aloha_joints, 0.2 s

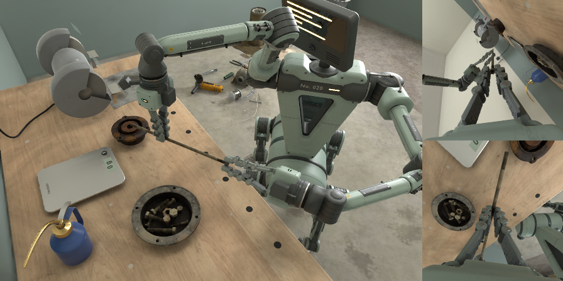R joints 142 -11 120 75 38 92 54, 525 -417 155, 0 0 -100, -97 25 0, 7. L joints 87 13 -78 68 -14 52 -22, 577 -217 143, -26 -97 0, 53 -14 -83, 12. Torso joints 230. Camera 1079 -137 715, -70 -18 -69, -25 97 0
[1.515, 0.235, -1.367, 1.180, -0.248, 0.910, -0.385, 0.10, 2.478, -0.199, 2.096, 1.314, 0.657, 1.598, 0.946, 0.06, 0.230]

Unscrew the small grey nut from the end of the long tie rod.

[1.569, 0.241, -1.455, 1.176, -0.142, 0.906, 0.005, 0.00, 2.478, -0.199, 2.095, 1.314, 0.657, 1.599, 0.948, 0.00, 0.230]
